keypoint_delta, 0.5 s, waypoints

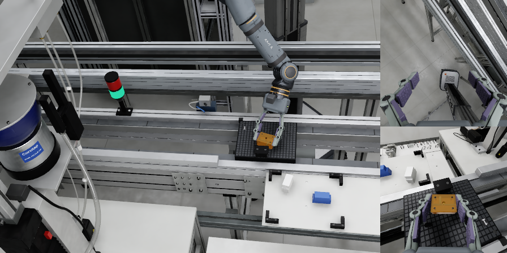R 78 1207 976, -36 64 -67, -88 0 48, 53. L 810 865 1576, 13 94 -32, -73 -13 -68, 106. Camera 1261, -11 75 66, 99 15 0

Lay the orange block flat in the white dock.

R501458497493501504508501496 L499500500501499501501500500
